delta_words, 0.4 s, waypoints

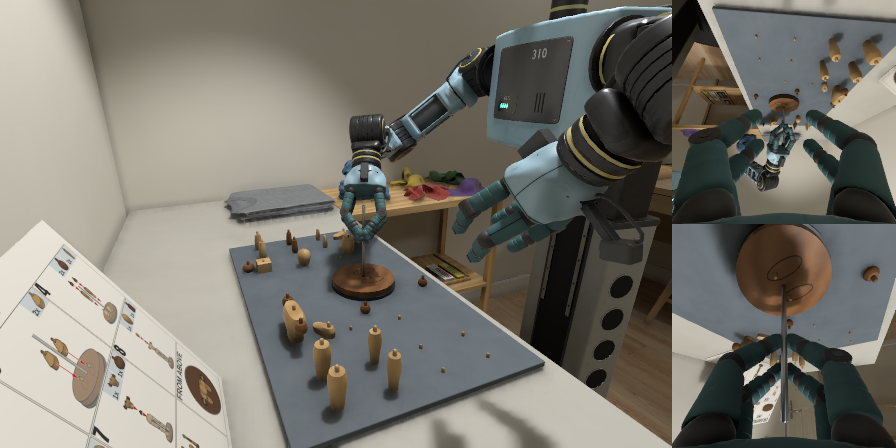R 47 253 655, -8 81 -58, 99 0 -14, 0, tips 19 -7 131, 19 8 131, -19 5 131, -19 -5 131. L 177 159 400, -28 75 60, -91 0 -42, 45, tips 19 30 131, 19 -31 131, -19 -31 131, -19 30 131. Base. Camera 1165, -1 34 94, 100 2 0

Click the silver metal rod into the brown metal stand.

R up 2 tipaway 0t500514494i500478489m500480489r500520489 L right 0 open 1t500500500i500500500m500500500r500500500 B500500500
